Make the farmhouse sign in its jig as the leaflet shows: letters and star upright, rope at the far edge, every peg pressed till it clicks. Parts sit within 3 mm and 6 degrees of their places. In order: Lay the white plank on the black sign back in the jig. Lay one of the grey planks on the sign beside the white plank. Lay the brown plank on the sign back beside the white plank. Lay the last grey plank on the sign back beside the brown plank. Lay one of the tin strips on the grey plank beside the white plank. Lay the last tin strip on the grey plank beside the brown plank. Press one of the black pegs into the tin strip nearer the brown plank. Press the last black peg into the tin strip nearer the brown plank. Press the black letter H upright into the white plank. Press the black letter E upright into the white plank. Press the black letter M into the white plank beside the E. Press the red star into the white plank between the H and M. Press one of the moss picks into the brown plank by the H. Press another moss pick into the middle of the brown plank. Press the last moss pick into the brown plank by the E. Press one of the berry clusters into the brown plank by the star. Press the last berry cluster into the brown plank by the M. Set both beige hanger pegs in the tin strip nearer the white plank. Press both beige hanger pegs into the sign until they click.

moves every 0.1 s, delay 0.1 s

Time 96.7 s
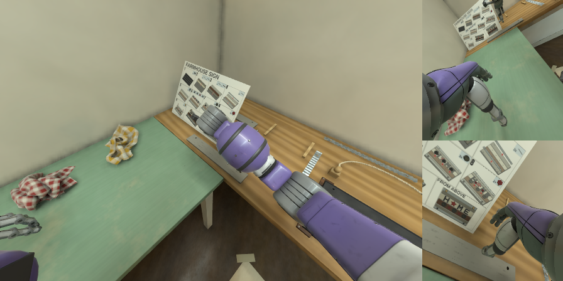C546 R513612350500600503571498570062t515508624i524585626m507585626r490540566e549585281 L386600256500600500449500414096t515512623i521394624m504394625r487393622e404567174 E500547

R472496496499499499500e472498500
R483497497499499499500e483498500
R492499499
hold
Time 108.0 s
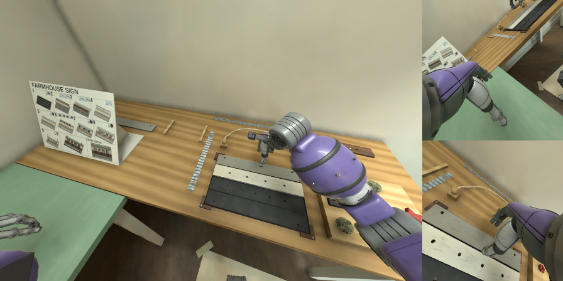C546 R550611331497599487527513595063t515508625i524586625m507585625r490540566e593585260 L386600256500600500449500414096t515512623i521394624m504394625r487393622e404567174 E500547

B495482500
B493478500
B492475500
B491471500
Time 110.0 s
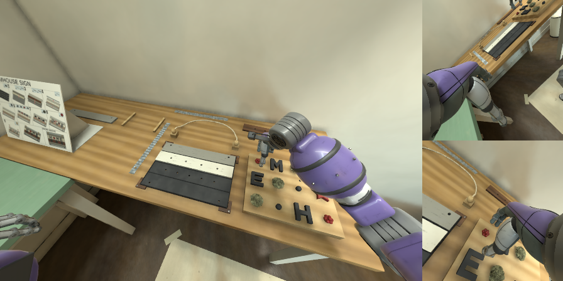C546 R550611331497599487527513595063t515508625i524586625m507585625r490540566e592585260 L386600256500600500449500414096t515512623i521394624m504394625r487393622e404567174 E500547

B498494500
hold
hold
hold
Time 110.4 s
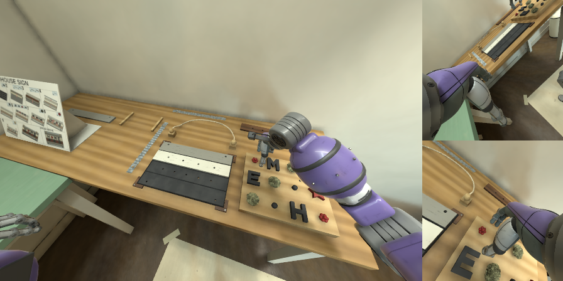C546 R550611331497599487527513595063t515508625i524586625m507585625r490540566e592585260 L386600256500600500449500414096t515512623i521394624m504394625r487393622e404567174 E500547

hold
hold
R508500514501500500500t500498500i500502501m499502500
R517500528502501499500
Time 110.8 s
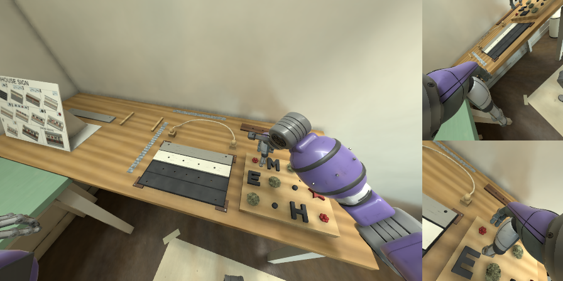C546 R551611333497599488527513596064t515508625i524586625m507586625r490540566e592585261 L386600256500600500449500414096t515512623i521394624m504394625r487393622e404567174 E500547

R524500539503501499500i500501500
R528500544504501499500
R529499546505501499500
R529499547505502499500
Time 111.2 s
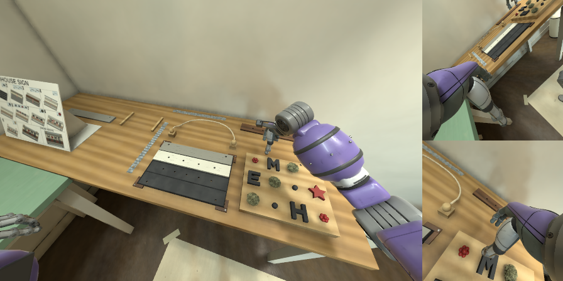C546 R562611351498600492529508595066t515506625i524587625m506587625r490540566e591581267 L386600256500600500449500414096t515512623i521394624m504394625r487393622e404567174 E500547

R529499548505502499500
R530500547504502499500
R529500546504501499500
R529500546505501499500
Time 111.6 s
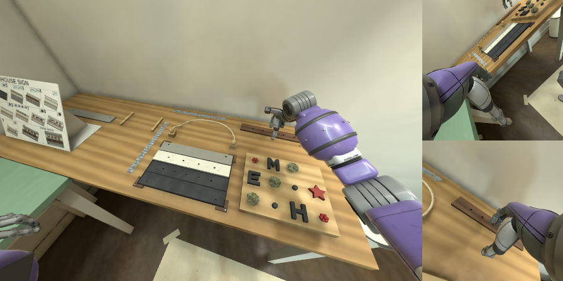C546 R575611371499600497531503595066t515506625i524587625m506587625r490540566e586574277 L386600256500600500449500414096t515512623i521394624m504394625r487393622e404567174 E500547

R525500540505502499500
R520499532
R511499518503501499500
R504500506502500499500
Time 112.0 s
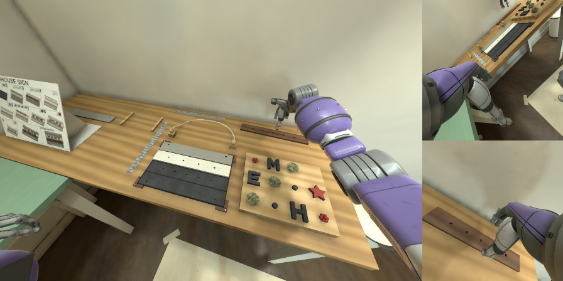C546 R584611385500600501533499594066t515506625i524587625m506587625r490540566e580567286 L386600256500600500449500414096t515512623i521394624m504394625r487393622e404567174 E500547

hold
hold
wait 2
R500499501
hold
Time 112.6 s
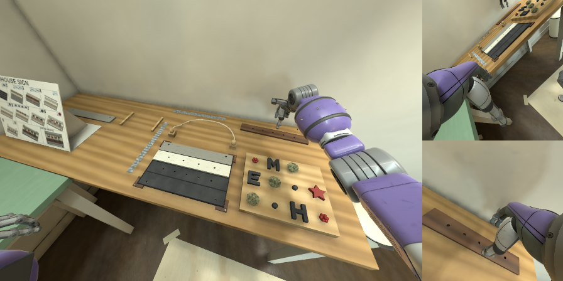C546 R584611385500600502533498595066t515506625i524587625m506587625r490540566e580567286 L386600256500600500449500414096t515512623i521394624m504394625r487393622e404567174 E500547

hold
hold
R500512500
R499524500
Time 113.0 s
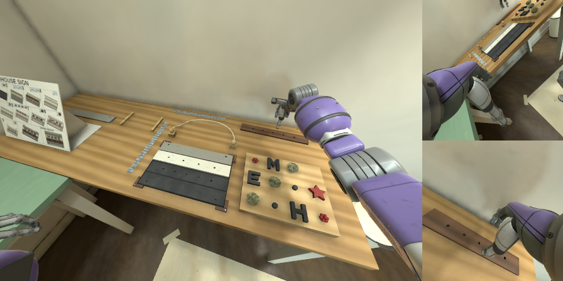C546 R584613385500600502532498595066t515506625i524587625m506587625r490540566e580567286 L386600256500600500449500414096t515512623i521394624m504394625r487393622e404567174 E500547

R499531500
R499529500
R499525499
R500518500
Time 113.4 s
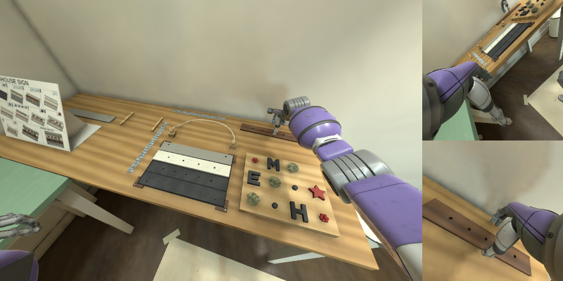C546 R583625385500600502532498595066t515506625i524587625m506587625r490540566e576570286 L386600256500600500449500414096t515512623i521394624m504394625r487393622e404567174 E500547

R500515500
R500512500
R501507500
R500502500
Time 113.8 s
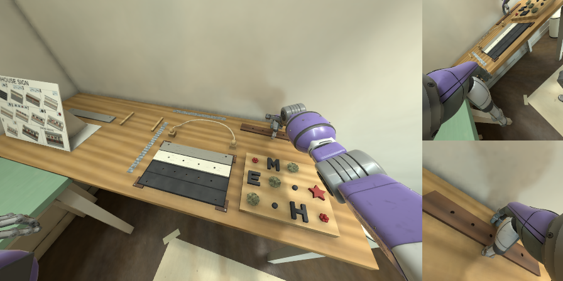C546 R583629385500600502532498595067t515505624i524587625m506587625r490540566e575570287 L386600256500600500449500414096t515512623i521394624m504394625r487393622e404567174 E500547

Rt500501500
Rt500503500i500497500m500497500
Rt501505500i500495500m500495500
Ri500495500
Ri500495500m500495500
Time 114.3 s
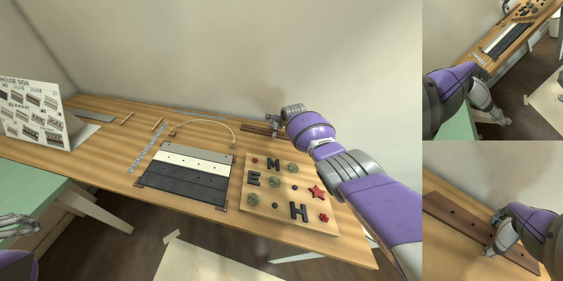C546 R583629385500600502532498595063t515506624i524584625m506584625r490540566e575570287 L386600256500600500449500414096t515512623i521394624m504394625r487393622e404567174 E500547

Rt500505500i500495500m500495500
Ri500495500m500495500
Rt500505500i500495500m500495500
Rt500506500i500495500m500495500
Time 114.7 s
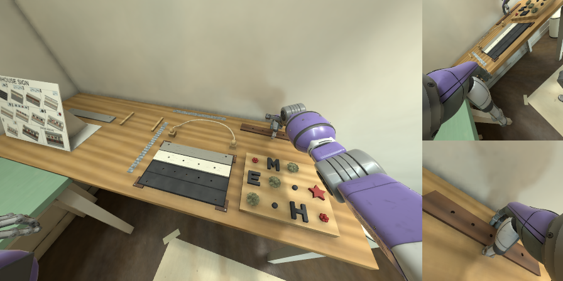C546 R583629385500600502532499595055t515508624i524577625m506578625r490540566e575570287 L386600256500600500449500414096t515512623i521394624m504394625r487393622e404567174 E500547

Ri500495500m501495500
Rt501506500i500495500m501495500
Rt501502500i499500500m500499500
Rt501515499i499495499m499495498r500500499
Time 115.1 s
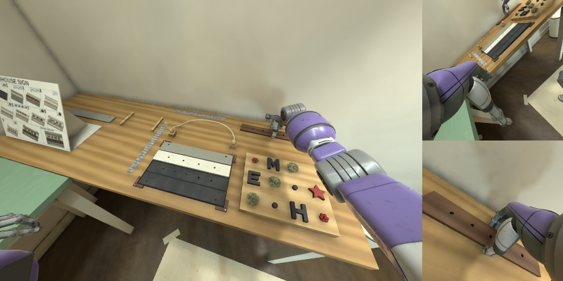C546 R583629385500600502532498595049t515509624i524573625m506573625r490540566e574570287 L386600256500600500449500414096t515512623i521394624m504394625r487393622e404567174 E500547

Rt502528496i499489497m499489496r500500497
Rt503538492i498484496m500484494
R501502500r500500497
Rt503538491i498483496m499483494r500500497
hold
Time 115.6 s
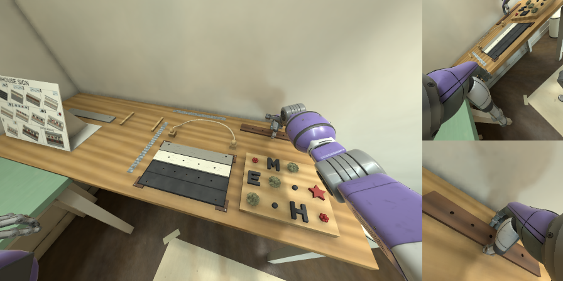C546 R583629385500600502532499595046t515511624i523572625m506572625r490540562e575570287 L386600257500600500449500414096t515512623i521394624m504394625r487393622e404567174 E500547

R501501500r500500497
R501496501
R501489501r500501497
R500483500501500499500
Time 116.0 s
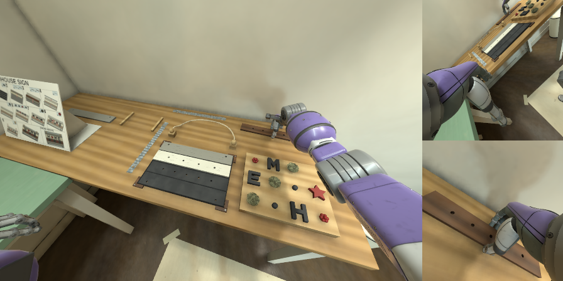C546 R583627385500600502532498595046t515511624i523572625m505572625r490541558e575570286 L386600256500600500449500414096t515512623i521394624m504394625r487393622e404567174 E500547

R500479499
R498473499t502537491i499482495r500501499e512496497
R494467497501500500500e514496496
R483469490501499500500
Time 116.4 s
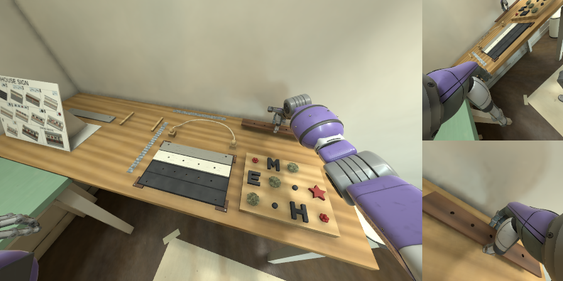C546 R582616384501600503533497594046t514511624i524572625m506572625r490542557e580569285 L386600256500600500449500414096t515512623i521394624m504394625r487393622e404567174 E500547

R470473483501499500500r500501499
R460486476501499500500
R454495473501499500500
R451501471501499500500
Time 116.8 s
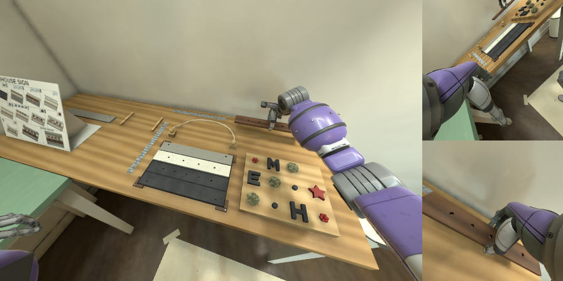C546 R567609375502600506531494595046t514511624i524572625m506572625r490543556e583576279 L386600256500600500449500414096t515512623i521394624m504394625r487393622e404567174 E500547

R451502472501499500500
R450502472501499499500
R451502472e487513495
R450502472501499500500e485512496
